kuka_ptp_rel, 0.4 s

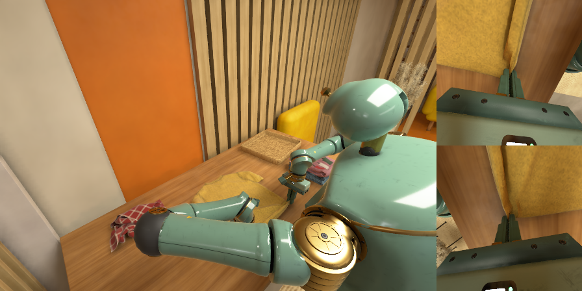R joints 67 50 -78 135 -150 104 -41, 351 -149 788, 1 14 -99, 100 1 1, 4. L joints 108 42 -123 135 -131 69 -12, 349 143 788, 1 -14 -99, -100 0 -1, 4. Torso joints 230. Base. Camera 37 504 1477, 67 -55 -50, -66 -75 -6

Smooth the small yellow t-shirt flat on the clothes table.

R: PTP_REL {A1 -2.15, A2 -0.02, A3 1.81, A4 0.02, A5 1.84, A6 1.60, A7 -1.12}
R: GRIP(26.3)
L: PTP_REL {A1 -0.92, A2 -0.09, A3 0.27, A4 -0.70, A5 3.73, A6 -0.46, A7 -1.77}
L: GRIP(26.1)
